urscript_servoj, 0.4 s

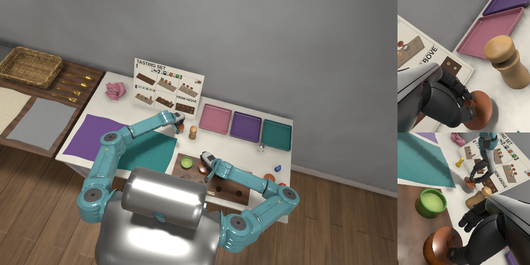R joints 61 53 -83 130 34 -60 49, 391 -128 923, 0 1 -100, 82 58 0, 42, tips 15 18 125, 21 75 125, 4 76 125. L joints 69 18 -78 64 49 -49 28, 620 71 884, 0 0 -100, -91 42 0, 11, tips 15 -33 124, 21 -60 125, 4 -58 125. Torso joints 355. Base. Camera -17 -52 2051, 46 0 -89, 18 -98 10
servoj([1.0727, 0.9285, -1.4512, 2.2715, 0.6004, -1.0535, 0.8582]) # right
rq_move(143) # right
set_thumb([0.015, 0.018, 0.125]) # right
set_index([0.021, 0.075, 0.125]) # right
set_middle([0.004, 0.076, 0.125]) # right
servoj([1.1989, 0.3095, -1.3572, 1.1244, 0.8510, -0.8472, 0.4914]) # left
rq_move(225) # left
set_thumb([0.015, -0.033, 0.124]) # left
set_index([0.021, -0.060, 0.125]) # left
set_middle([0.004, -0.058, 0.125]) # left
set_torso([0.355])
set_base([0.000, 0.000, 0.0000])

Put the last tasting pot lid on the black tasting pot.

servoj([1.1177, 1.1256, -1.4005, 2.3266, 0.7536, -0.9795, 0.7551]) # right
rq_move(140) # right
set_index([0.021, 0.076, 0.125]) # right
set_middle([0.004, 0.077, 0.125]) # right
servoj([1.2438, 0.3965, -1.3474, 1.4142, 0.8077, -1.0248, 0.6508]) # left
rq_move(255) # left
set_thumb([0.016, -0.048, 0.119]) # left
set_index([0.020, -0.050, 0.122]) # left
set_middle([0.004, -0.054, 0.123]) # left
